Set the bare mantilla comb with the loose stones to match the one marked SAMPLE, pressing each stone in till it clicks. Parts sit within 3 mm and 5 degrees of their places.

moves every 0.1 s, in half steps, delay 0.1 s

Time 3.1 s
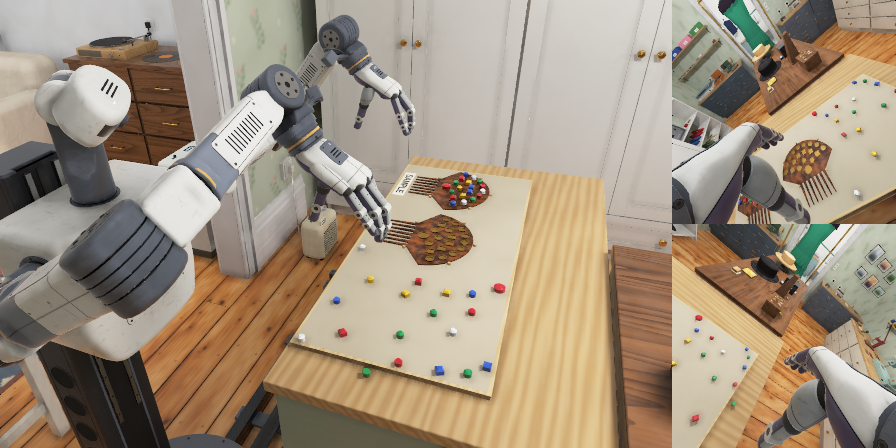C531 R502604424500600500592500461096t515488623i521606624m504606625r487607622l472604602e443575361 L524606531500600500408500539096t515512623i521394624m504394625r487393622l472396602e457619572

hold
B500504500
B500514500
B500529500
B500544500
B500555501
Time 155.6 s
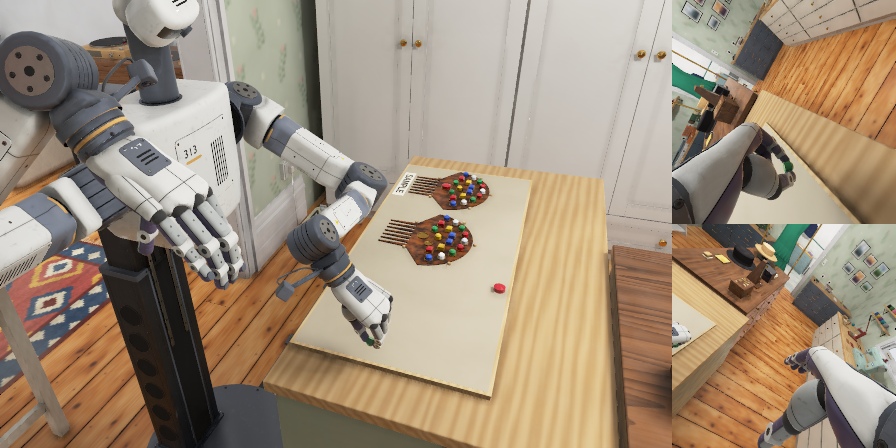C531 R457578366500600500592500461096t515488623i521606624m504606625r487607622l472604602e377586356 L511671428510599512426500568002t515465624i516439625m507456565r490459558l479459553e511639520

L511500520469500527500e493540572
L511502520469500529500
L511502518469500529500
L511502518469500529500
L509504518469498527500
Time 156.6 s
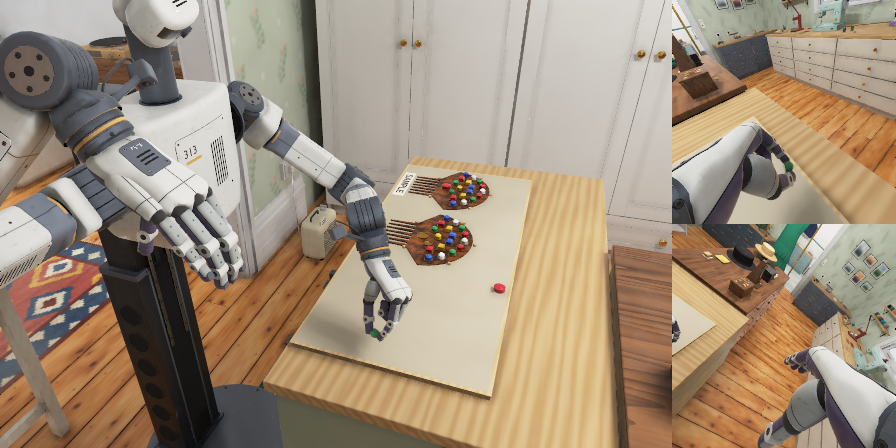C531 R457578366500600500592500461096t515488623i521606624m504606625r487607622l472604602e377586356 L513671434466587463426499568002t515465624i516439625m507456565r490459558l479459553e504653550

L511524520475500521500
L509544516483498515500
L504558510
L500550502498500502500
L500532500
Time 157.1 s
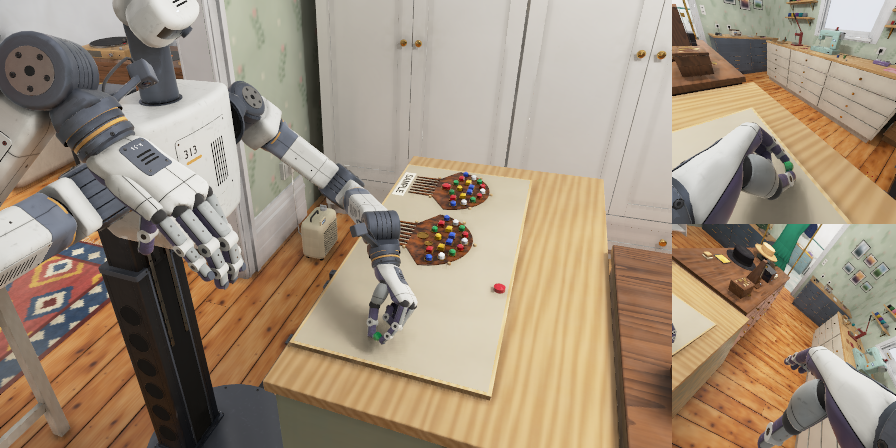C531 R457578366500600500592500461096t515488623i521606624m504606625r487607622l472604602e377586356 L515680437455575452426499567002t515465624i516439625m507456565r490459558l479459553e498657557

L500514500
L500510500
hold
hold
Lt500492498i501508498r499499499
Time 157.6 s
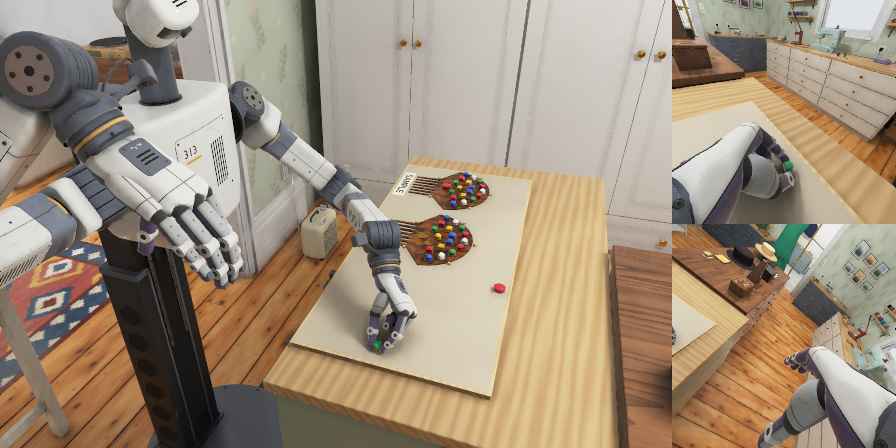C531 R457578366500600500592500461096t515488623i521606624m504606625r487607622l472604602e378586356 L515683437455575452426500567002t516465624i516439625m507456565r490459558l479459553e498658557

Lt500491497i501509497m500499499l500499499
Lt500489497i502510497m500499498r500499498
Lt500495499i501505499m500500499r500500499
Lt500501500i500499500m500501501r500501501l500501501
Lt500503500i499498500
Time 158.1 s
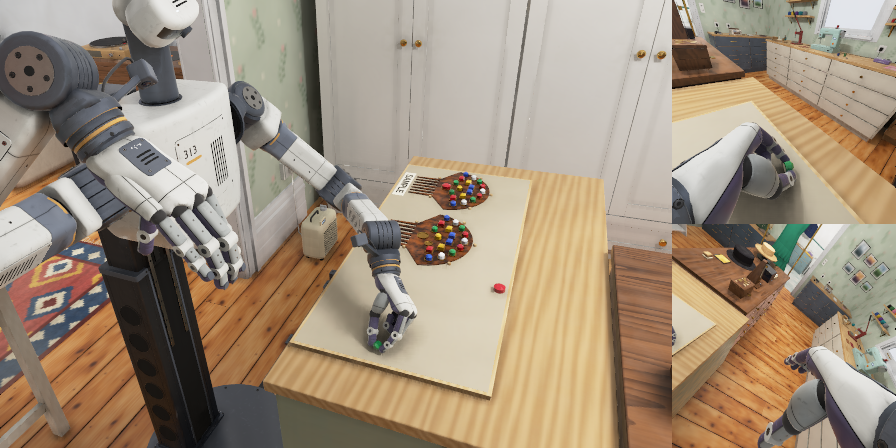C531 R457578366500600500592500461096t515488623i521606624m504606625r487607622l472604602e378586356 L515683437455575452426500567003t516465624i516438626m507456564r490458557l478459552e498658557

Lt500505500i500496500r500500501
Lt500505500i500496500
hold
Lt499503500i499497500
Li499497500
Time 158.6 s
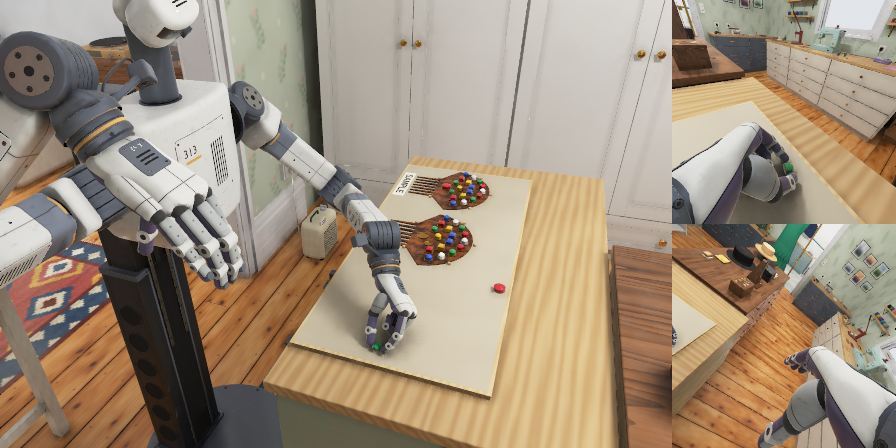C531 R457578366500600500592500461096t515488623i521606624m504606625r487607622l472604602e378586356 L515683437455575452426500567010t517471624i516435625m507456565r490458558l478459553e498658557

Li499497500
hold
Li499497500
hold
Li500498501
Lt499499500i500499501m500500509r500501508l501502507
L500500500506500496500t500493498i501505499m500500507r500501506l501501505
L498500498512500490500t500488497i501511497m500500502r500500501l501500501
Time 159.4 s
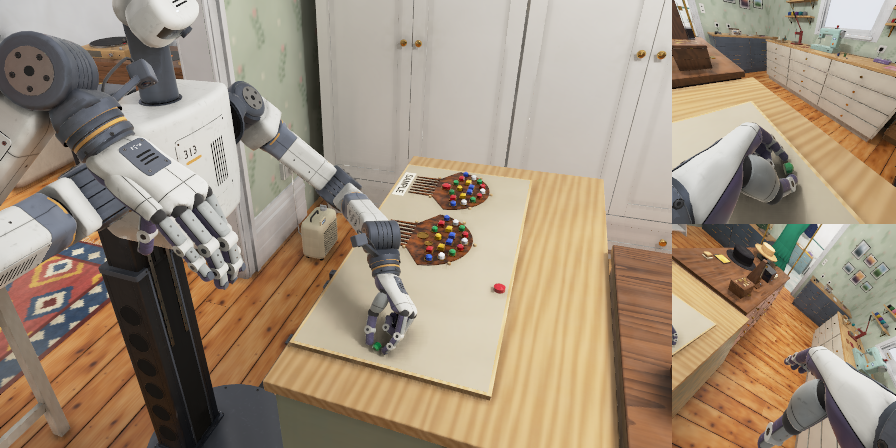C531 R457578366500600500592500461096t515488623i521606624m504606625r487607622l472604602e378586356 L515683437456576452426500567009t516469624i516434625m507457572r490459564l479461558e498658557

L496498494519500483500t500492498i501509498m500500497
L494496492523500479500t499497500i500502500m500500497r500500497l501500498
L494494492527500475500t499500500i500499500m500500497r500500497l500500498
L494494492529500473500t499504501i499495501r500499498l500499498e522482461
L494494492531500471500m500500501r500500501l500500501
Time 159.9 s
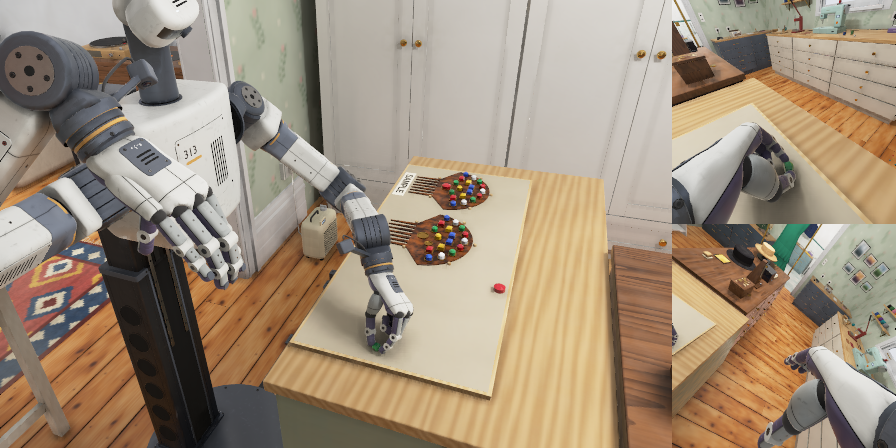C531 R457578366500600500592500461096t515488623i521606624m504606625r487607622l472604602e378586356 L514682437470590468426500567005t515466623i516436624m507456567r490459560l479460554e501656550

L494496492533500471500t500505501m500500503r500500503l500500503
L492496492533500473500t500505501m499500506r500501506l500501505
L494496492533500473500
L494496492531502471500i500501500m500500502r500500502
L494498492531502471500m500500502r500500501
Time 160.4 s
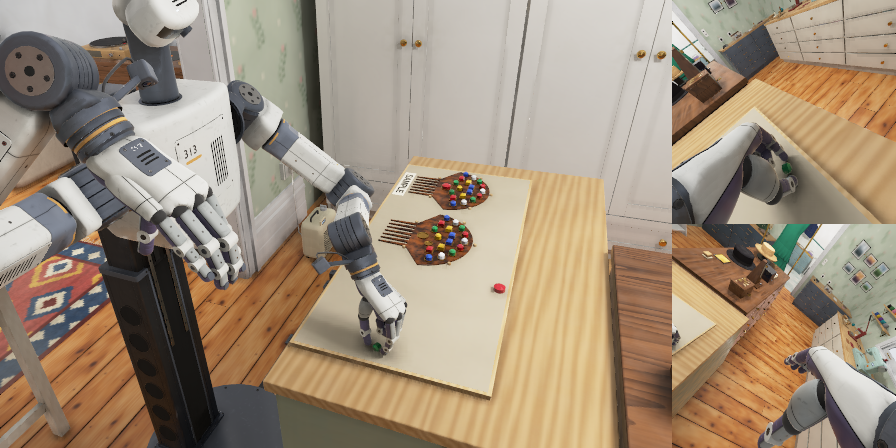C531 R457578366500600500592500461096t515488623i521606624m504606625r487607622l472604602e377586356 L514682436493599493426500567012t515473625i515433625m506457573r490460566l479461559e505652538

L492498492531500471500
L492496490531500473500
L492498490533500473500
L494498492533500473500
L494500492531500471500e503474438
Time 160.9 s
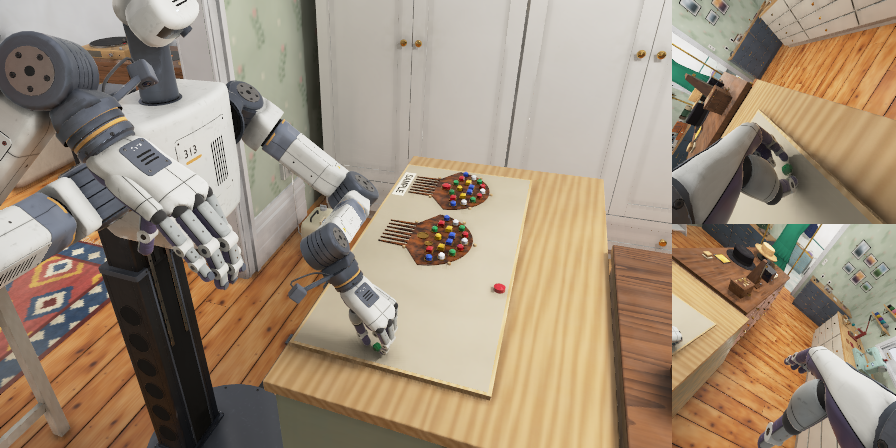C531 R457578366500600500592500461096t515488623i521606624m504606625r487607622l472604602e377586356 L513681435517596520426499567012t515473625i515434625m506457574r490460566l479461559e506647524

L494500492531500471500
L494500492533500471500
L494500492533500471500
L494500492531500471500
L492502494531500473500
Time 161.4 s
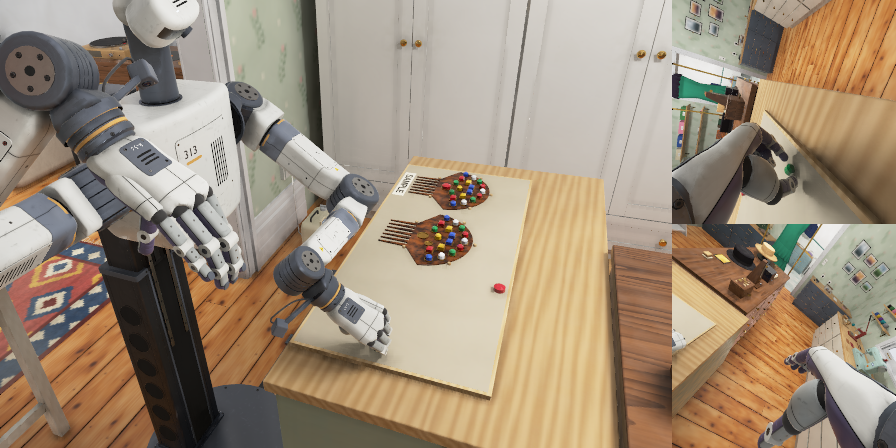C531 R457578366500600500592500461096t515488623i521606624m504606625r487607622l472604602e378586356 L512681434537583541426500567012t515473625i515434625m506457574r490460566l479461559e505642509

L494500494529500475500
L496500494525502477500
L496500494519500481500
L496502498513500487500
L498502498508500494500
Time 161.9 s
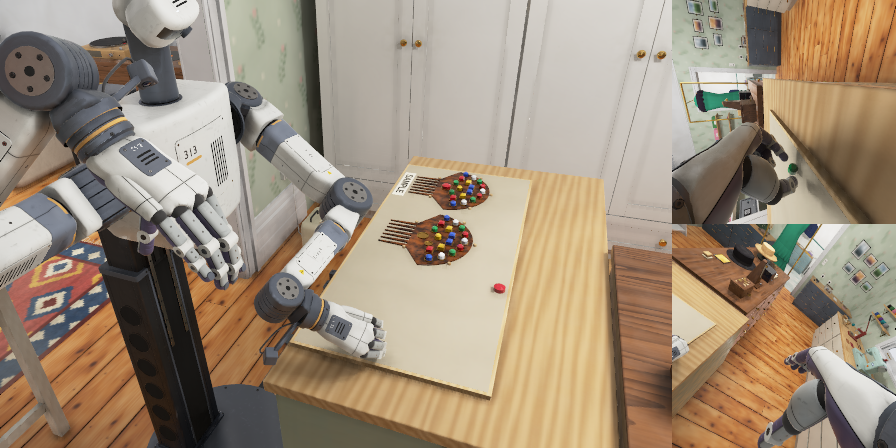C531 R457578366500600500592500461096t515488623i521606624m504606625r487607622l472604602e378586356 L512680434550567555426500567012t515473625i515434625m506457574r490460566l479461559e501640500

L500500500
hold
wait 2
L508508506
L516516509
L516516511
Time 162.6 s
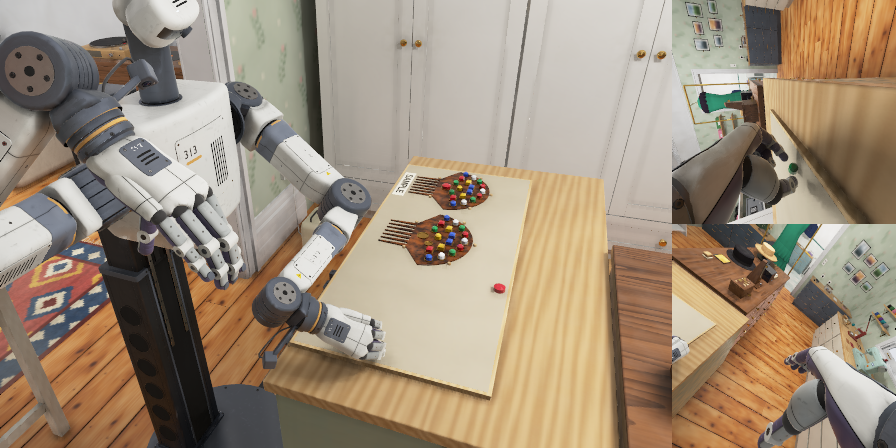C531 R457578366500600500592500461096t515488623i521606624m504606625r487607622l472604602e378586356 L513681435551565556426500567012t515473625i515434625m506457574r490460566l479461559e501640501

L510510506t500494500i500504500
hold
L502504502t500494500i500505500
Lt500495500i500505500
Lt500495500i500505500
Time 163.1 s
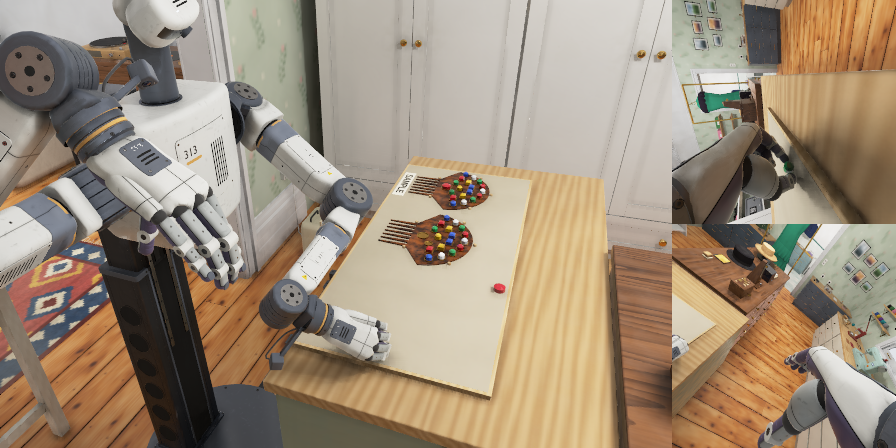C531 R457578366500600500592500461096t515488623i521606624m504606625r487607622l472604602e378586356 L514683435551566556426500568004t515467625i515438626m506457574r490460566l479461559e502640502

Lt501497499i501503499
Lt501492497i501508497m500500498r500500498l500500499
Lt501487495i502513495m500500497r500500497l501500497
L500496500t501488496i502512496m500500497r500500497
L500486500t501490497i502510497m500500497r500500497l501499497
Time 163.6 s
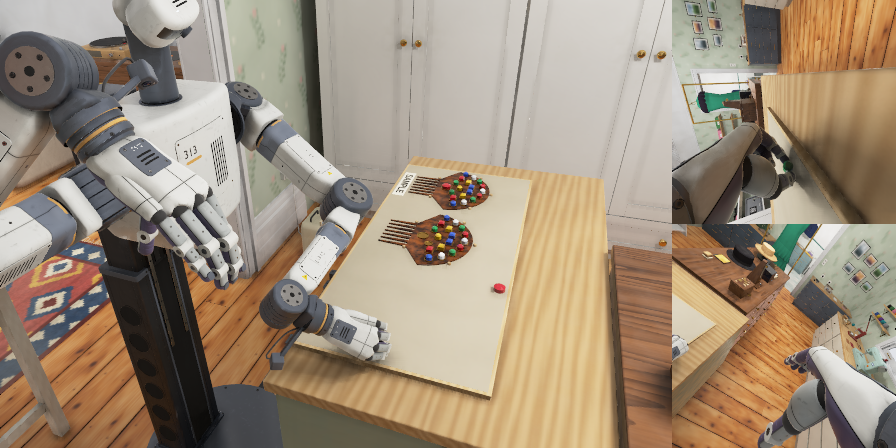C531 R457578366500600500592500461096t515488623i521606624m504606625r487607622l472604602e378586356 L514683435551566556426500568001t515465624i515439625m506457572r490460564l479461557e502640502

L500482500496500504500t501495498i501506498m500500497r500500497
L502486502488500510500m500500497r500500497l500500498e515494517
L502492504479500519500m500500497r500500497l500500498e517500531
L504496504473500525500i501505499m500500497r500499498e520506543
L502496506469500527500
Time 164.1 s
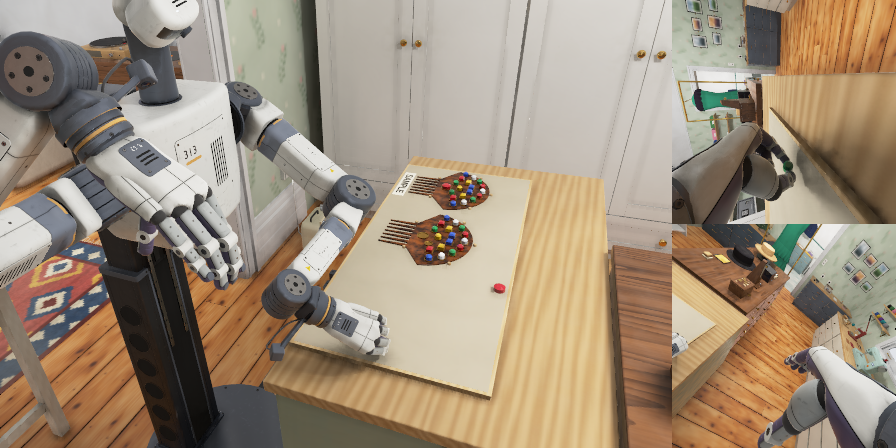C531 R457578366500600500592500461096t515488623i521606624m504606625r487607622l472604602e377586356 L514680436545574550426500567003t515466624i516439625m506456568r490460559l479460554e505640507

L502498506469500529500m500499498l500499499
L504496506469500529500i500506498r499499499
L506498506469500529500
L504498506467500529500
L504498506467500527500
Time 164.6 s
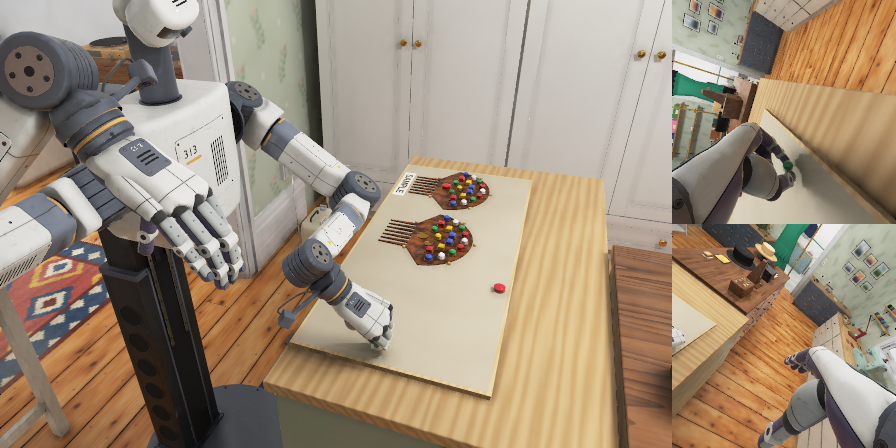C531 R457578366500600500592500461096t515488623i521606624m504606625r487607622l472604602e377586356 L514681436526592529426499568003t515465624i515439625m506455565r490458558l478459553e507645520

L504498506467498529500
L504500506469498529500e500516558
L504500506469500529500
L504500506469500529500
L504500506467500529500
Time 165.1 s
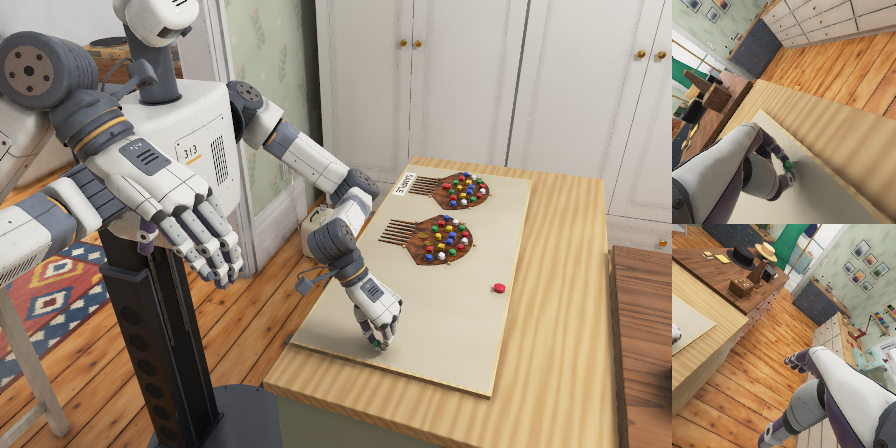C531 R457578366500600500592500461096t515488623i521606624m504606625r487607622l472604602e377586356 L514680436503600504426499568003t515465624i515439625m506455565r490458558l478459553e507649534

L504502506467500529500
L504502508467500527500
L504502508469500527500
L504502506469500529500
L504504506467500529500
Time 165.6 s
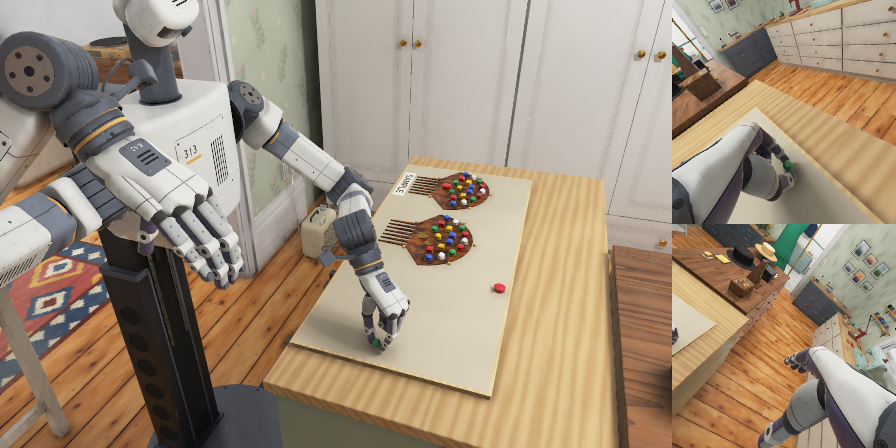C531 R457578366500600500592500461096t515488623i521606624m504606625r487607622l472604602e377586356 L514681437480596479426500568003t515465624i515439625m506455565r490458558l478459553e503654547

L504504506467500529500
L504504506467500529500t500494499i501507498
L504502506471500527500t500495499i501506498m500500499e485508537
L504504504475498523500
L504506504483498515500
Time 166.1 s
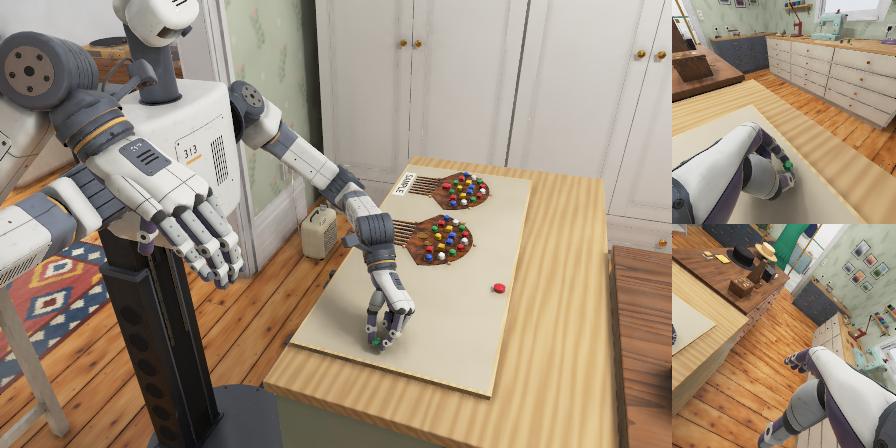C531 R457578366500600500592500461096t515488623i521606624m504606625r487607622l472604602e377586356 L515681437458579455426499568003t515466624i516439625m506455565r490458558l478459553e499657556

L502510502
L500512500
L498512500
L498508498
hold
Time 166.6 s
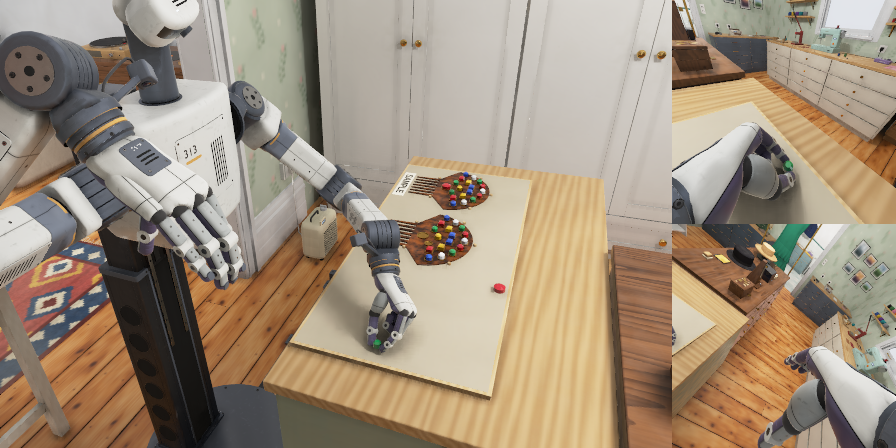C531 R457578366500600500592500461096t515488623i521606624m504606625r487607622l472604602e377586356 L515682437456576452426500567003t515466624i516439625m506455565r490458558l478459553e498658557

Lt500493498i501507498
Lt500491498i501509498r500499499l500500499
Lt500490497i501510497m500500499r500499498
Lt500492498i501508498r500499499
Lt500497499i501503499r500500501
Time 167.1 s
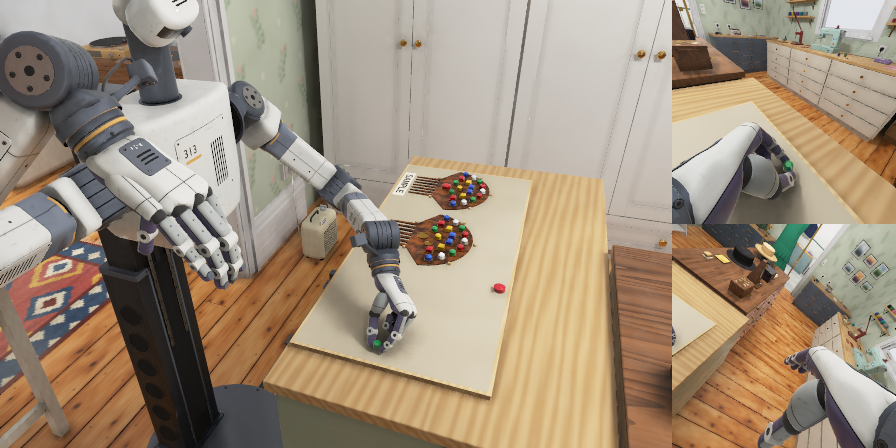C531 R457578366500600500592500462096t515488623i521606624m504606625r487607622l472604602e377586356 L515682437456576452426500567003t516466624i516440625m506455564r490458557l478459552e498658557

Lt500501500i500499500m500500501r500501501l500500501
Lt500504500i500497500
Lt500505500i500496500
hold
hold
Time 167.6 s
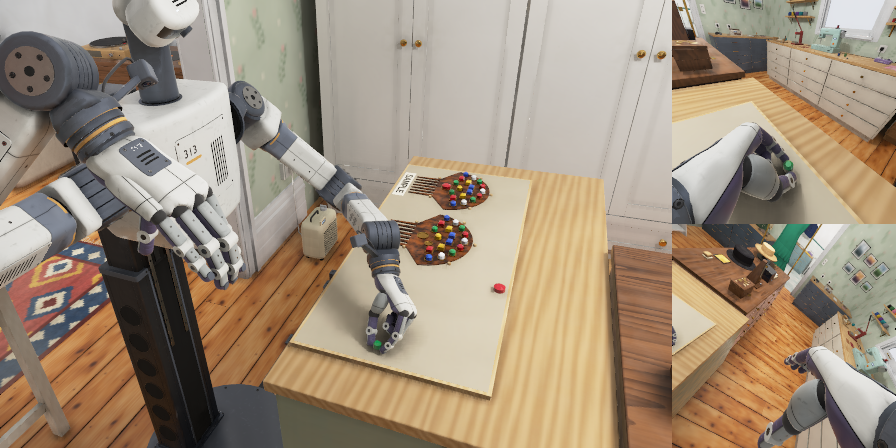C531 R457578366500600500592500461096t515488623i521606624m504606625r487607622l472604602e377586356 L515683437456576452426500567008t516469624i516436625m507455565r490458558l478459553e498658557

L500502500t499503500i499497500
hold
hold
Lt498502501
Li499497500
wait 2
L500500500504504496500t498502500
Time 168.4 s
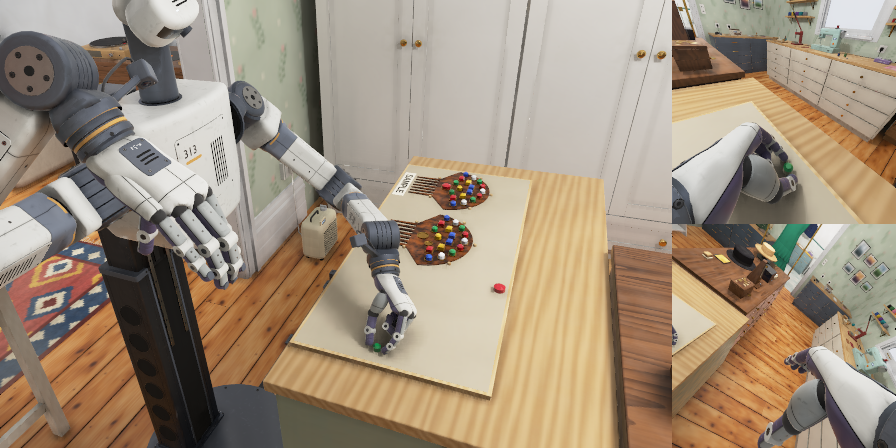C531 R457578366500600500592500461096t515488623i521606624m504606625r487607622l472604602e377586356 L515683437456576452426500567011t516471625i515433625m507455565r490458558l478459553e498658557

L498498498510506490500
L498494496515508481500i500500501
L498492494519510477500i501501500
L498490494523512473500t498502500i500501500m500501510r500501508l501502507
L498488494525514471500t500501500i500501500
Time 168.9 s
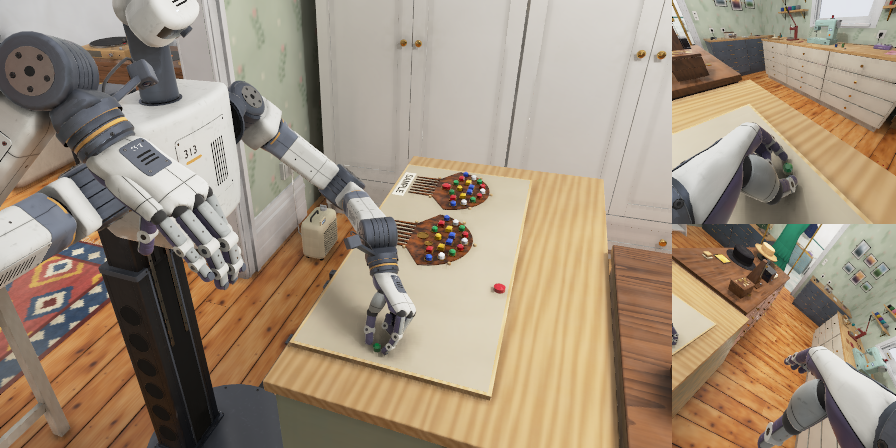C531 R457578366500600500592500461096t515488623i521606624m504606625r487607622l472604602e377586356 L515682437464586464431501572013t514473624i515433625m507456567r490459560l478460554e501655553

L496488494527514469500r500501506
L496488494527516467500
L494490494527514467500
L494490492527514469500
L494490492525514473500
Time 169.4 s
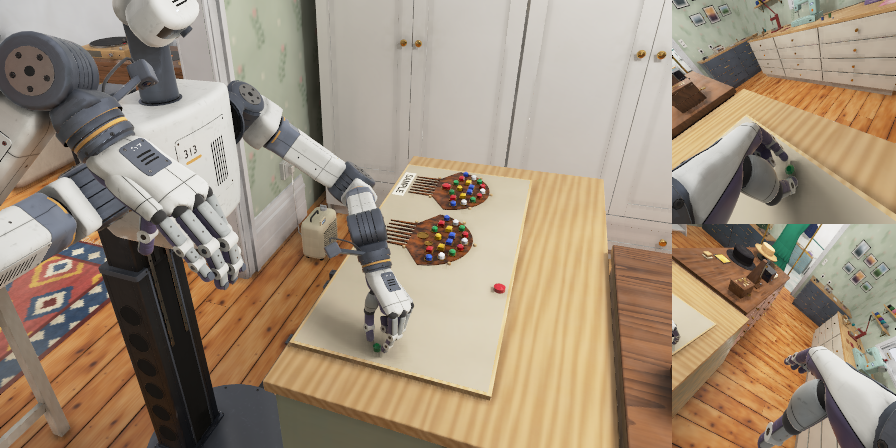C531 R457578366500600500592500461096t515488623i521606624m504606625r487607622l472604602e377586356 L514680436486598487440502580013t515473624i515433625m507456575r490460566l479461560e507650544

L498490494521512475500
L498494498517508481500
L498496498511506486500e513482481
hold
hold
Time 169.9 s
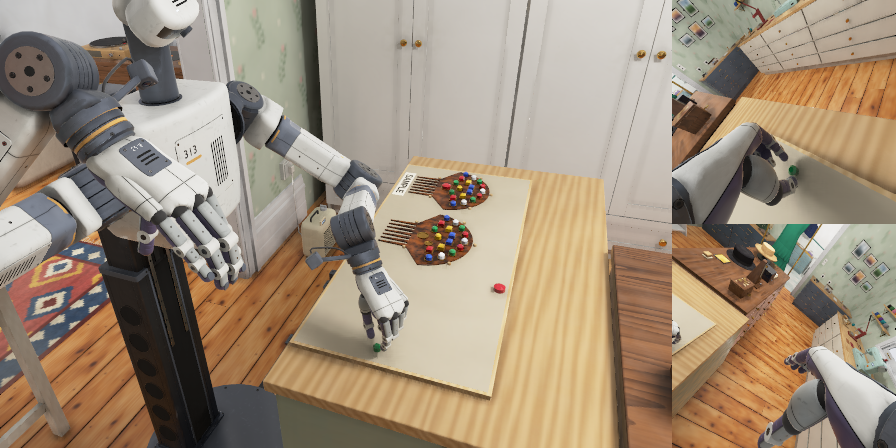C531 R457578366500600500592500461096t515488623i521606624m504606625r487607622l472604602e377586356 L514678436499600499446500584013t515473624i515433625m507456575r490460566l479461560e510645539

L500500500502500500500
hold
hold
hold
L500506500
L500512500
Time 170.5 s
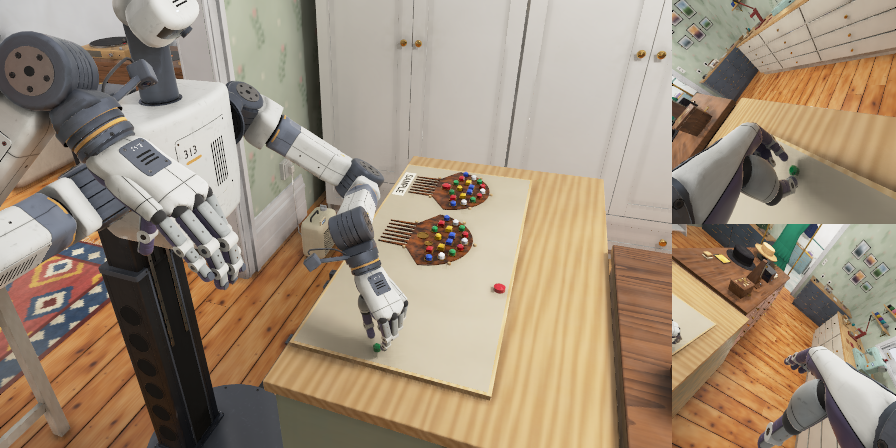C531 R457578366500600500592500461096t515488623i521606624m504606625r487607622l472604602e377586356 L514678436500600501446499584013t515473624i515433625m507456575r490460566l479461560e511645538

L500518500
L500518500t500495500i500505500
L500514500
L500510500t500495500i500505500
Lt500495500i501505500
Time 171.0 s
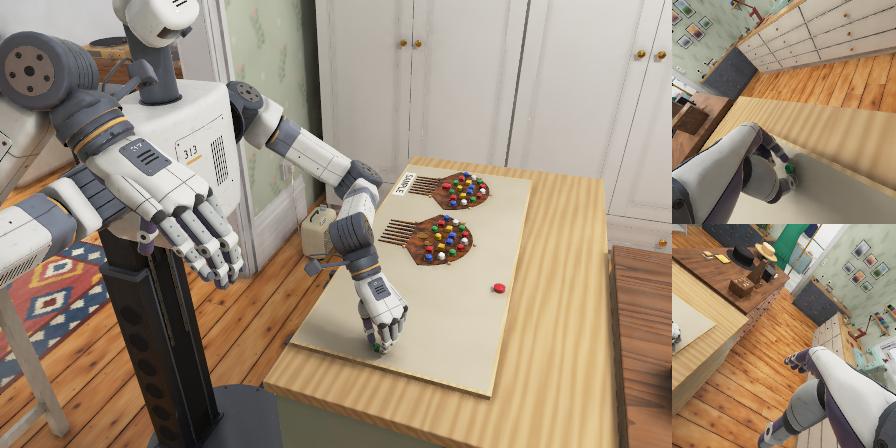C531 R457578366500600500592500461096t515488623i521606624m504606625r487607622l472604602e377586356 L514682436500600501446499584007t515469624i515437625m507456575r490460566l479461560e510646539

Lt500495500i501505500
Lt500498499i500503499
Lt501493497i501508497m500500498r500500499l500500499
Lt501488495i502513495m500500497r500500497l501500497
Lt501486495i502513495m500500497
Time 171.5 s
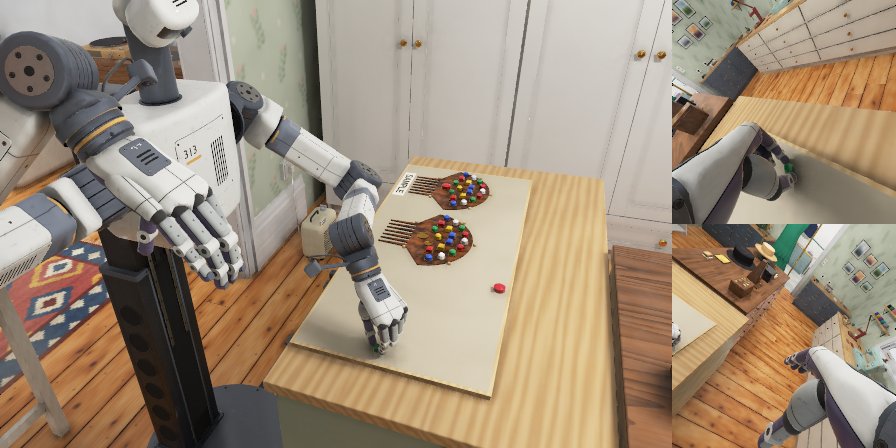C531 R457578366500600500592500461096t515488623i521606624m504606625r487607622l472604602e377586356 L514682436500600500446499584003t515467624i516440625m507456574r490460565l478461559e509646539

L500498502m500500497r500500497l501499497
L500486500t501487496m500500497r500500497
L500472504m500500497l500500498
L507462516m500500497r500500497l500500498
L515464535
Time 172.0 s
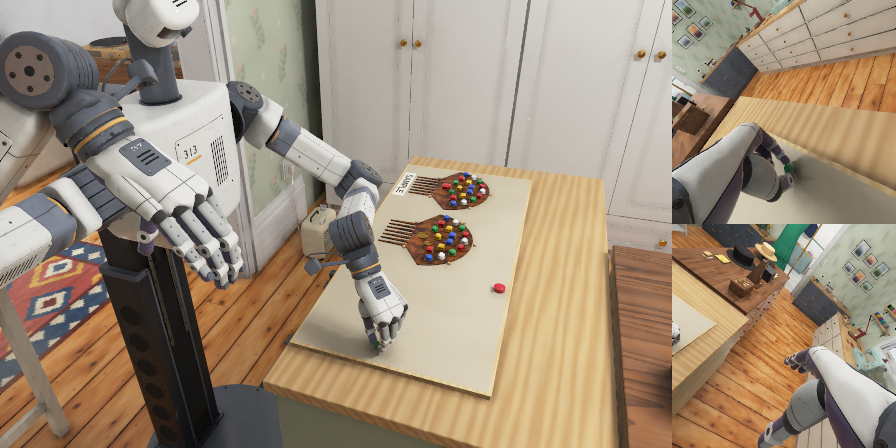C531 R457578366500600500592500461096t515488623i521606624m504606625r487607622l472604602e377586356 L514679436500600500446499584003t515466624i516441625m507456569r490460561l479460555e510645539

L529470563m500500497r500499497l500499498
L538478587
L546488606500502500500m500500497r500499498l500499498
L549494612e495472618
L551500616m500499498r500499499l500499499e489466621
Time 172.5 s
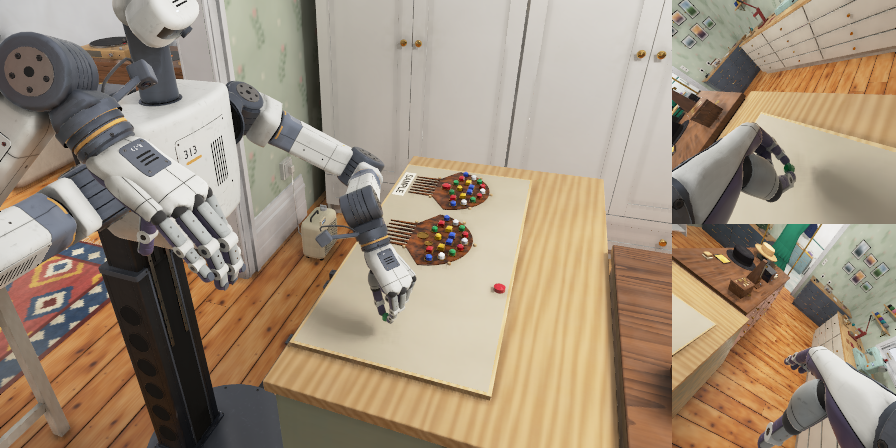C531 R457578366500600500592500461096t515488623i521606624m504606625r487607622l472604602e377586356 L523673457500600500447500584003t515466624i516441625m507456564r490459557l478459552e511641559

L551502616e481462619
L551502618e473460615
L551500616m500500499r499499499e468454609
L551500618
L551500618
